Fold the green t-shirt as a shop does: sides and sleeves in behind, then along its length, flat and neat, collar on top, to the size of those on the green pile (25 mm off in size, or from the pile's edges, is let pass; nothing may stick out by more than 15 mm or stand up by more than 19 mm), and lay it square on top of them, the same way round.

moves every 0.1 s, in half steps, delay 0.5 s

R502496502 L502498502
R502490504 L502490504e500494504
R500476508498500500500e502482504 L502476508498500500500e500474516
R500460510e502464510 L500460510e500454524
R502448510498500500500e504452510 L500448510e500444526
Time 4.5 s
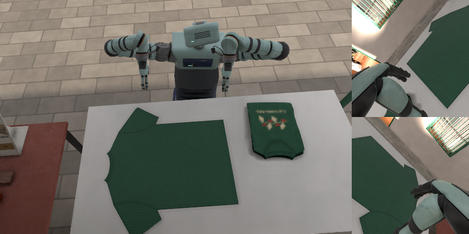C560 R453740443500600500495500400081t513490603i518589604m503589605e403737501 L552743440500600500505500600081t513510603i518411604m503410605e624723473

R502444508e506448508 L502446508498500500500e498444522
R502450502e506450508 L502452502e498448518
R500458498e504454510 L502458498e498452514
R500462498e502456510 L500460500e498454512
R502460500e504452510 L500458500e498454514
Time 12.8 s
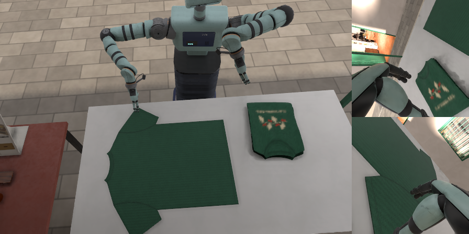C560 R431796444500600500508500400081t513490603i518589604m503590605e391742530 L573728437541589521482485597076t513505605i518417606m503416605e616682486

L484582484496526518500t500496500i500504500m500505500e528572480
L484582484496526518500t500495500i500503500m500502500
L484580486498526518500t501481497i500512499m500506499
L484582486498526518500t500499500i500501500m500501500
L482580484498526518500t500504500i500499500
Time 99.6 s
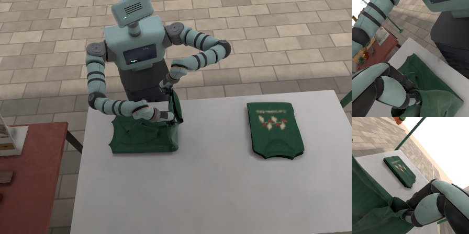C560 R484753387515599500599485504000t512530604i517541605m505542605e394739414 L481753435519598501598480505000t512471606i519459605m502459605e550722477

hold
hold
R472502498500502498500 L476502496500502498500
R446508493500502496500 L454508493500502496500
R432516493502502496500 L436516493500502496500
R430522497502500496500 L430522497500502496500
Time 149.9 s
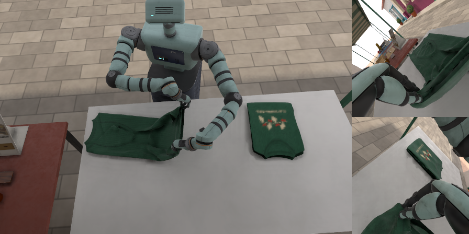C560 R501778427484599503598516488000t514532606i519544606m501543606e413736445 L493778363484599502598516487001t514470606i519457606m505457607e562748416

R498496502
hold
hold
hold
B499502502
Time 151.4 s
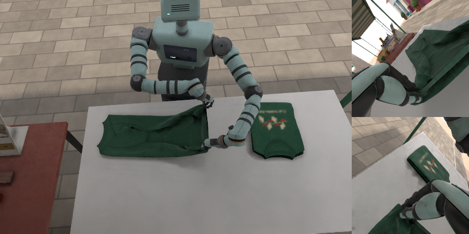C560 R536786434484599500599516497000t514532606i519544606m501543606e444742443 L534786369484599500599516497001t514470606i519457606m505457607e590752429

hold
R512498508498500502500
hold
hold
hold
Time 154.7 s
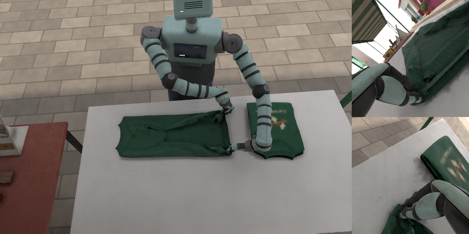C560 R562814438472596499596528501000t514532606i519544606m501542606e483748449 L564814373472596500596528501001t514470606i519457606m505457607e606767442

R508494504500500482500t498484499i500520500m500522501e484502494 L508494502500498482500t499515499i500481501m499479499
R506494504500500480500t498479498i500523499m501523500e482508494 L508494504500500482500t499520499i499479500
R506496504502500480500t499476498i499521498m501518499 L508492504500500482500t499523499i499479498m500484499
R506496502502500482500t500487499i499511499 L506492504500500482500t500512499i499488498m500490499
R508494502500500484500i499504500 L508492504502500482500t500504499i499495499m500495499
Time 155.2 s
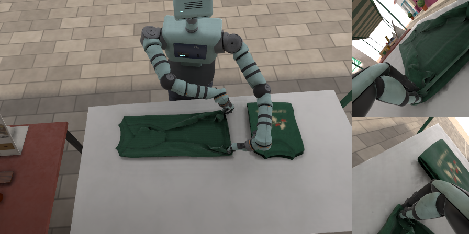C560 R564814438479598499598521502000t514532606i519544606m502543606e481748449 L565814373479598500598521501001t514470606i519456606m504456607e607766442

R510490504500500488500t500499500m500501500e498504500 L510490504
R510486504i500499500e508488500 L510486504500500496500
R512476502e516474498 L512476504
R512466502 L512464504
R512454504 L512452504
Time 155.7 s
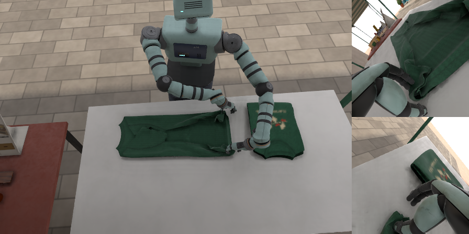C560 R567813438496600500600504502045t513511604i518569605m504567605e476751447 L569813373496600500600504502045t513490604i518432605m503433605e609762442

R506444504500502500500 L510444504500498500500
R484442504500512500500e482464490 L500442510500488500500
R462444507500524500500e460452485 L490442514500474500500
R452446507500528500500e452442487 L486444516500468500500e536468521
R448446507500530500500 L486446518500468500500
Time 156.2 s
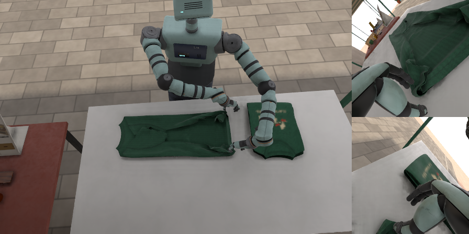C560 R571808438500600500600500502045t513510604i518568605m504568605e477747447 L572807373500600500600500502045t513490604i517432605m503432605e611759442

R450446507502530500500 L486446518500468500500
R450446505502530500500 L486446518500468500500
R450446505500528500500 L486446518500468502500
R450446507500528500500 L486446516500468502500
R450448507502530500500 L486446516500468500500
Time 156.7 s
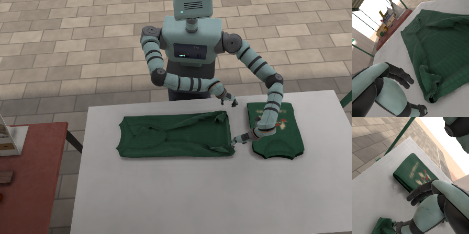C560 R564793439500600499599500484045t513510604i518568605m504568605e470734444 L571792376500600499598500521045t513490604i517432605m503432605e619751446

R454450505502528502500 L486450516500470500500
R472468504500516502500 L492466512500482502500
R490488502
hold
L498498500
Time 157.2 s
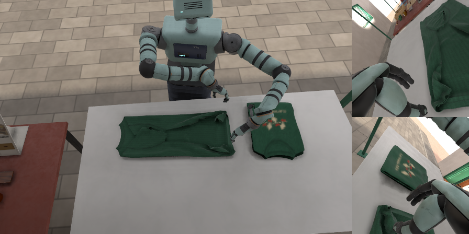C560 R550779440501600500590499457045t513510604i518568605m504568605e458717444 L568779380500600499586500550045t513490604i517432605m503432605e627742452

hold
hold
R498496504500502500500 L496496504500500498500
hold
hold
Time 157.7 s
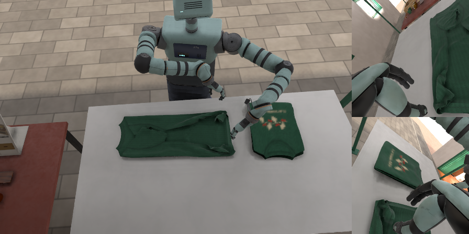C560 R546774440500600500586500448045t513510604i518568605m504568605e454710446 L567773382500600500580500560045t513490604i517432605m503432605e629737454

hold
R494500506500502500500 L500506510500514500500
R488502510500504500500 L500514518500526500500
R488502510500506500500 L502518520500530500500
R488502510500506500500 L502520520500532500500
R488502510500506500500 L502520520500532500500
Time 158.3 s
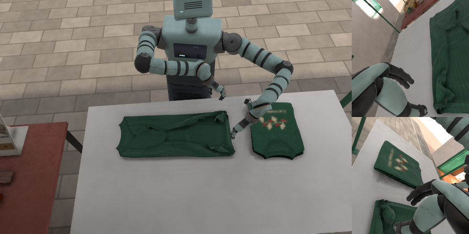C560 R546774440500600500585500448045t513510604i518568605m504568605e454710446 L567773382501600500580500560045t513490604i517432605m503432605e628737453

R488502510500506500500 L502518520500532500500
R488502510500506500500 L502520520500530500500
R488502510498506500500 L500520520500530500500
R488502512498506500500 L502518518500532500500
R488502512500506500500 L502518518500532500500
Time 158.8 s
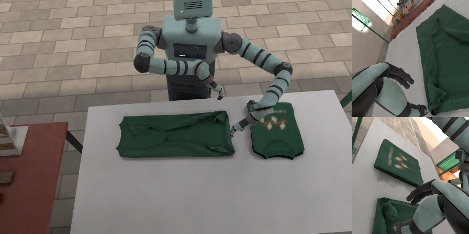C560 R544775442500600500583500444045t513510604i518568605m504568605e453710447 L568778385500600500591500541045t513490604i517432605m503432605e629740454

R488502510500506500500 L500520520502530500500
R490502510500506500500 L502520520502530498500
R490502510500506500500 L502520520500532498500
R488502510500506500500 L502520520500532500500
R488502510500506500500 L502518520500530500500
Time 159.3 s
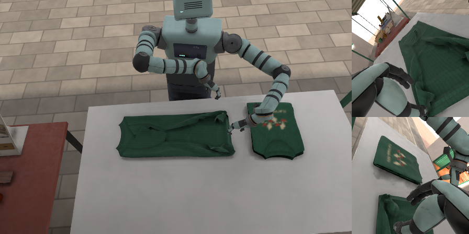C560 R541776444500600500580499440045t513510604i518568605m504568605e452709447 L569784390500600499599500512045t513490604i517432605m503432605e628745453

R488502510500506500500 L502518520500530500500
R488502510500506500500 L502520520500532500500
R488502510500506500500 L500518518500530498500
L500508512500518498500
hold
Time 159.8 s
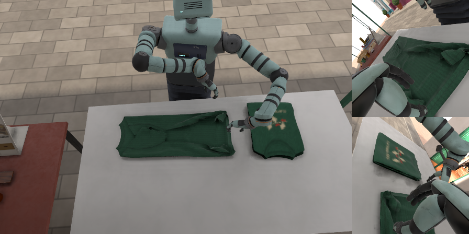C560 R538777446501600500576499435045t513510604i518568605m504568605e451708447 L570791395500600500598500481045t513490604i517432605m503432605e626749452

hold
L498496502
R498498504
hold
L498498502
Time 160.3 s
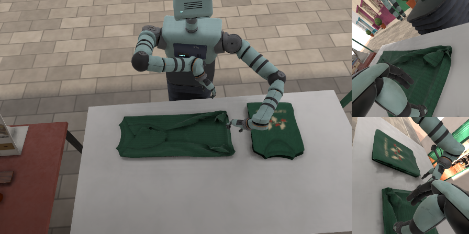C560 R536778448501600500573499431045t513510604i518568605m504568605e451708447 L571796399500600500590500457045t513490604i517432605m503432605e624752450

hold
L500498502
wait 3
L482504528502508502500t500497500i500502500
L469514552504518506500t500491500i500505500m500502500
L465516562504522506500t500497500i500502500m500501500
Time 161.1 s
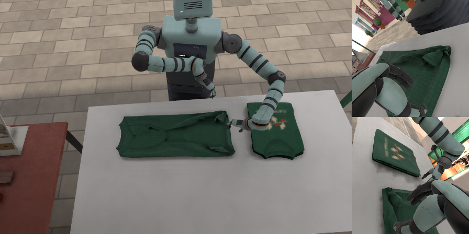C560 R536779449500600500573499431045t513510604i518568605m504568605e451708447 L571796399500600500590500457045t513490604i517432605m503432605e624752450

L463516563504520506500t500501500
L463516563506520506500
L465516560506522506500i500499500
L471516550504522506500
L477516538504520508500
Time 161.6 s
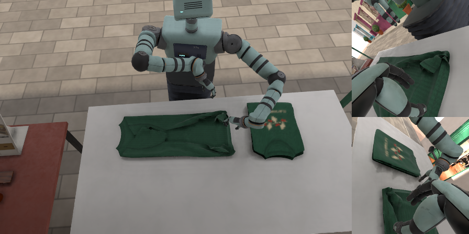C560 R536779449500600500573499431045t513510604i518568605m504568605e451708447 L567799406498600502586503449039t513485604i517434605m503433605e625753452

L486516522506520508500
L496516508506520506500
L498508502
L498500502500504500500
hold
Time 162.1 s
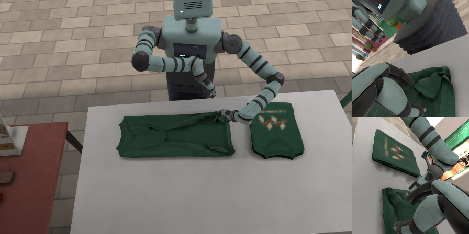C560 R536779449501600500573499431045t513510604i518568605m504568605e451708447 L558804421493600507574509434042t513488604i517434605m503433605e625758454

hold
L512508498
L522520494
L516526496
L504528502
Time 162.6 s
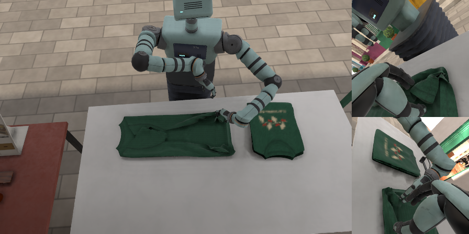C560 R536779448500600500573499431045t513510604i518568605m504568605e451708447 L557807423491599511566514426042t513488604i517434605m503433605e622761452

L498524504
L498518504
L498510504
hold
hold
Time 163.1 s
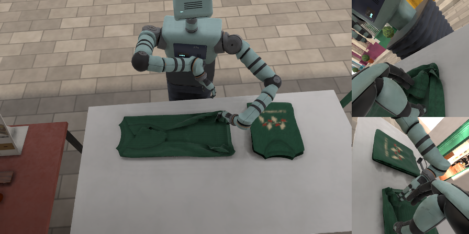C560 R536779449500600500573499431045t513510604i518568605m504568605e451708447 L560812422490599511566514426042t513488604i517434605m503433605e623763453

hold
L496498504t500495500i500505500m500504500
hold
L496498504i500505500m500504500
L496498504t500496500i500505500m500504500
L496498506t500496500i500505500m500504500
L496498506i500505500m500504500
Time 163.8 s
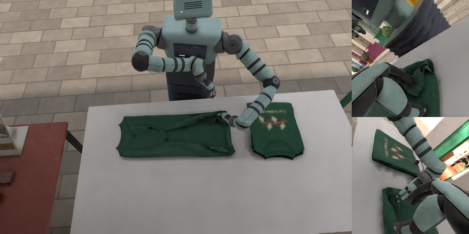C560 R536779449500600500573499431045t513510604i518568605m504568605e451708447 L560816422491599511566514426042t513488604i517434605m503433605e622765454

Lt500496500i500505500m500504500
L496498504t500496500i500506500m500504500
L496498506i500506500m500504500
L496498506t500496500i500506500m500504500
L496498504t500496500i500506499m500504500
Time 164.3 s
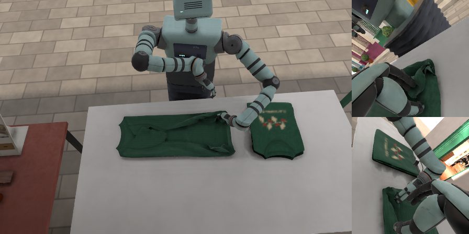C560 R536779449500600500573499431045t513510604i518568605m504568605e451708447 L559816423491599511566514426030t513482604i517441605m504439605e622766454

L496498504t500496500i500506499m500504500
L496498506t500496500i500506500m500504500
L496498506t500496500m500504500
L496496504t500495500i500505500m500504500
L496496504t500495500i500506499m500504500
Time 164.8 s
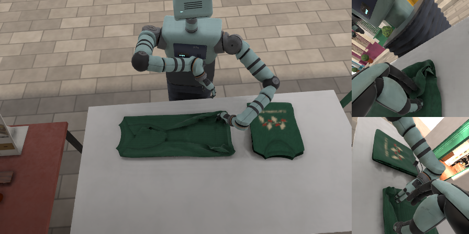C560 R536779449500600500573499431045t513510604i518568605m504568605e451708447 L559817424491599511566514426019t513478604i517448606m504445605e622766454

L496498506t500495500i501506499m500504501
L496498506t500494499i500506498m500505500
L496496504t500493500m500505500
L496496504t500492499m500506499
L496498504t500497499m500506499
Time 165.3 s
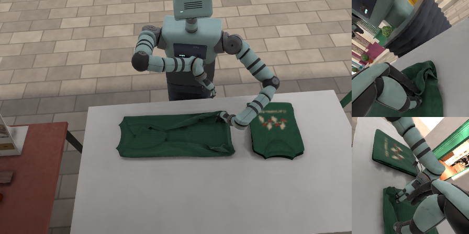C560 R536779449500600500573499431045t513510604i518568605m504568605e451708447 L558817424491599511566514426008t513473605i517455606m504450605e622767454

Lm500505500
Lt501493498i500501499m500500499
Lt501488497i500503499m500501499
Lt502484495i499505498m500501498
hold
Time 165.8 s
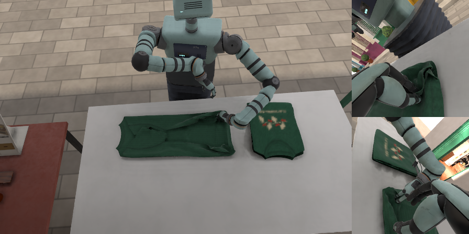C560 R536779449500600500573499431045t513510604i518568605m504568605e451708447 L557817425491599511566514426000t512469606i518459605m504456606e622767455

hold
L500490502t503481493i499510496m501505498
L504482504t504476490i499514494m501507497
L512472504m501507496
L518462506498500498500i498514493
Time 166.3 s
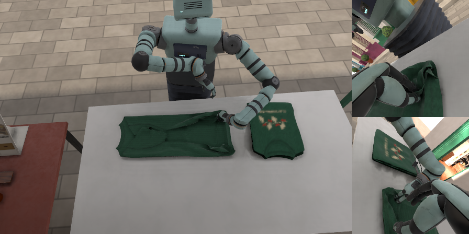C560 R536779449500600500573499431045t513510604i518568605m504568605e451708447 L557817425491599511566514426000t512467605i518459605m503458605e622767455

L522456508496502496500t504476489m500507496
L524452510496500496500
L522452510496500496500
L520452512496500496500t503478490
L518452510498500496500
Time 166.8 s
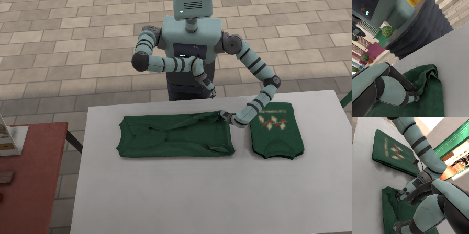C560 R536779449501600500573499431045t513510604i518568605m504568605e451708447 L559814425491599510566514426000t511466605i517459605m504458605e624765455

L514456508498500496500
L506472506
hold
hold
hold
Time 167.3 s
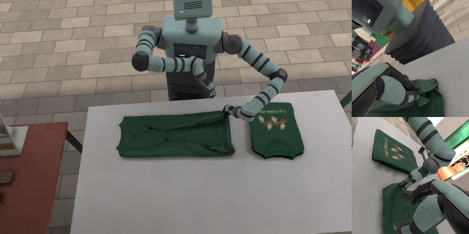C560 R536779449501600500573499431045t513510604i518568605m504568605e451708447 L565802427494600506566508425000t513464604i519459605m504458605e630755458

hold
hold
hold
L502502484
L504508468
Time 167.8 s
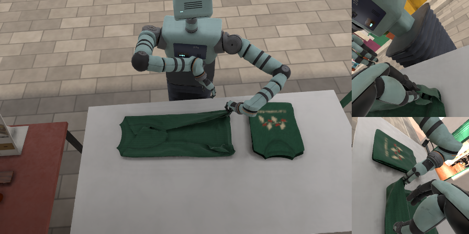C560 R536779448501600500573499431045t513510604i518568605m504568605e451708447 L567796428496600505566506425000t513464604i519459605m504458605e632750459

L503514462
L503522464500500500500
L506528466502500502500
L506530466502500502500
L506532468502500502500
L506532472502500502500
L506532478500500502500
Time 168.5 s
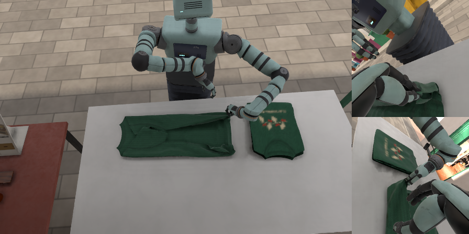C560 R536779449500600500573499431045t513510604i518568605m504568605e451708447 L568798422496600505566507425000t513464604i519459605m504458605e629752456

L504530486500500502500
L502524494502500502500
L500518502502500502500
L496514508
L496510510
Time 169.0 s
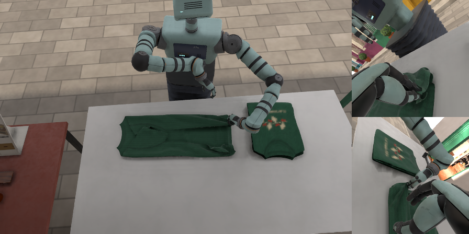C560 R536779449500600500573499431045t513510604i518568605m504568605e451708447 L570808412493599509566511426000t513464604i519459605m504458605e622758451

L496504508
hold
hold
hold
L502496498
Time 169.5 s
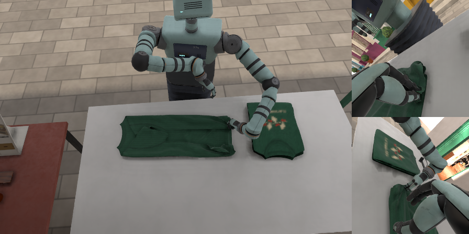C560 R536779449500600500573499431045t513510604i518568605m504568605e451708447 L570815411491599511565514426000t513464604i519459605m504458605e620763450

L504494496t502483492i497509495m500504497
L504494496t501498498i498497500m500494500
L504492498t501512500i500484501m500487500
L502490498t501516500i501484500m500484501
L500486500t502517500i501484499m500487500
L500476502t500509500i500493499m500494500
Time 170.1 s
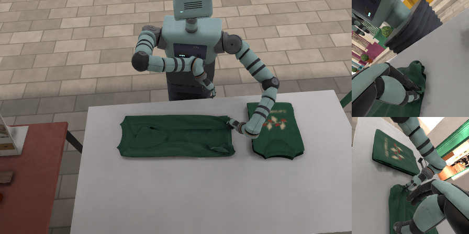C560 R536779449500600500573499431045t513510604i518568605m504568605e451708447 L570816411491599510565514426000t513464604i519459605m504458605e620763450

L500470502i500498500
L498480502
L498490502t500499500
Li500501500
hold
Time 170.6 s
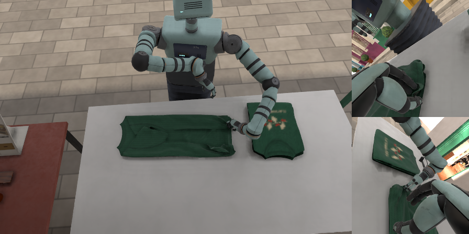C560 R536779448500600500573499431045t513510604i518568605m504568605e451708447 L571814410491599510565514426020t513476604i518444605m503443605e620762450

L498494502500498500500t500504500i500496500m500496500
L498472500498490500500t500509500i500491500m500492500
L498454498498480498500i500492500
L496462492498472498500
L492478488500466500500
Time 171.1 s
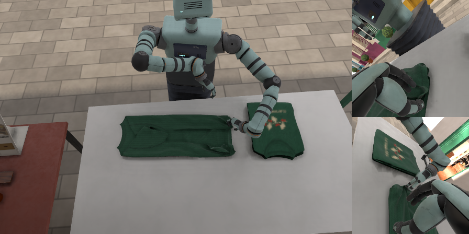C560 R536779449500600500573499431045t513510604i518568605m504568605e451708447 L571810410491599510565514426025t513480604i518442605m503442605e620760450

L492486486500464502500
L492486486500464502500
L492488488500464500500
L492488488498464500500e514492514
L492488488498464502500
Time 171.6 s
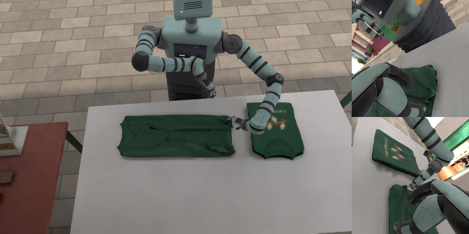C560 R536778449501600500573499431045t513510604i518568605m504568605e451708447 L571804408491599508575512435041t513487604i518434605m503434605e624757451

L492490488500464502500
L492492488500464500500
L492492486498464500500
L492492486498464502500
L490494488500464502500
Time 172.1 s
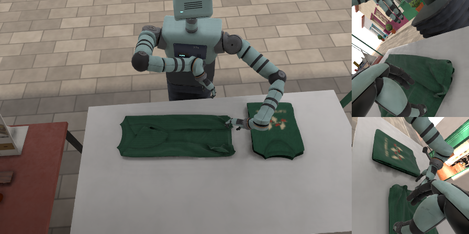C560 R536779448501600500573499431045t513510604i518568605m504568605e451708447 L569801404488599504593512465042t513488604i518433605m503434605e628755455

L492496488500464500500
L492496488500466500500
L490496488500466500500
L492498488498464500500
L492500488498464500500
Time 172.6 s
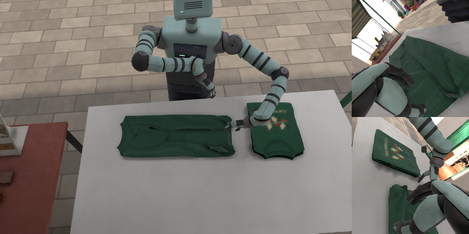C560 R536779449501600500573499431045t513510604i518568605m504568605e451708447 L567800400487599500599513498042t513488604i518433605m503434605e631754460

L490502488500464500500
L490502486500464500500
L492500486498464500500
L492500488498464500500
L490504490500464500500
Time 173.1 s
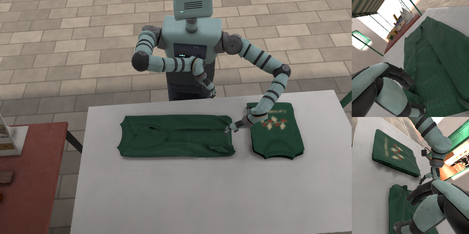C560 R536779449500600500573499431045t513510604i518568605m504568605e451708447 L565800395488599496594513532042t513488604i518433605m503434605e634752462

L490504488500464500500
L490502486498466502500
L494500494498480500500e494504492
L498498500
L498496502500498500500
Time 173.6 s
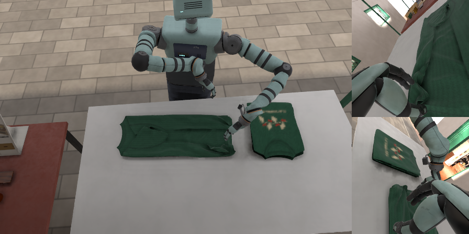C560 R536779449500600500573499431045t513510604i518568605m504568605e451708447 L563801391490599492578513562042t513488604i518433605m503434605e634749462

hold
hold
L496504502500490500500
L494512502498480500500
L494516502498476500500
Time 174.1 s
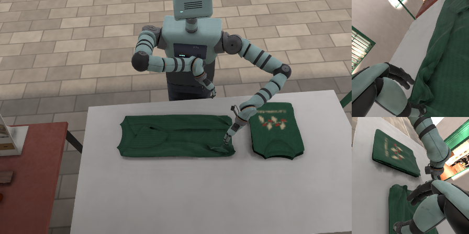C560 R536779448500600500573499431045t513510604i518568605m504568605e451708447 L561803388492599489562514577042t513488604i518433605m503434605e633750461

L494514502500474500500
L494514504500474498500
L494514502498476498500
L496506500498484500500
hold
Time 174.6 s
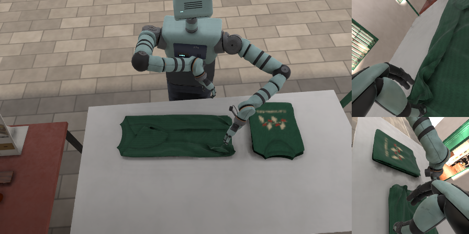C560 R536779449500600500573499431045t513510604i518568605m504568605e451708447 L561804388492599488555514582042t513488604i518433605m503434605e632752461

hold
L496508504500498500500
L494518502502496500500
L494520500502496498500
L494520500500494498500
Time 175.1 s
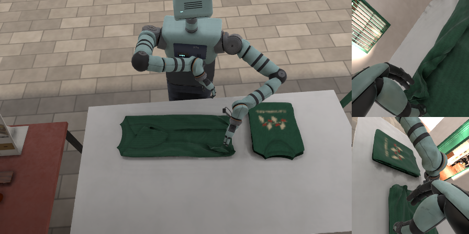C560 R536779449500600500573499431045t513510604i518568605m504568605e451708447 L560808388495599486536515592042t513488604i518433605m503434605e630759460

L494520502500494500500
L494518502500494500500
L496510502
L498502502
hold
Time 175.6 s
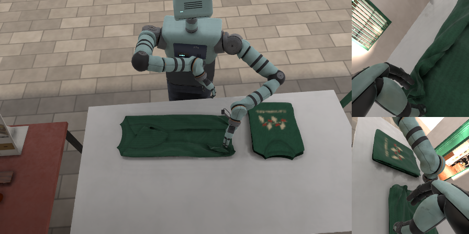C560 R536779449500600500573499431045t513510604i518568605m504568605e451708447 L559812388495599487534513593042t513488604i518433605m503434605e628762460

hold
hold
L498496500t500495500i500504500m500503500
L498496498i500505500m500504500
L498498498t500495500m500504500
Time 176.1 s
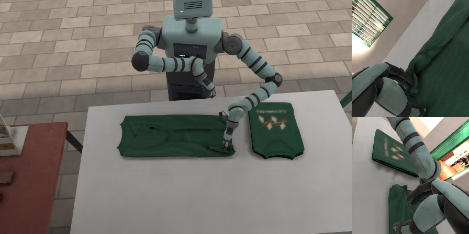C560 R536779449500600500573499431045t513510604i518568605m504568605e451708447 L559817388496599487530513594042t513488604i518433605m503434605e627766460

L496498500t500496500i500505500m500504500
L496496500t500496500i500504500m500504500
L498496498i500504500m500504500
L498498498t500497500i500504500m500504500
Lt500497500i500504500m500504500
L498496500t500497500i500504500m500504500
L498496498t500497500i500504500m500504500
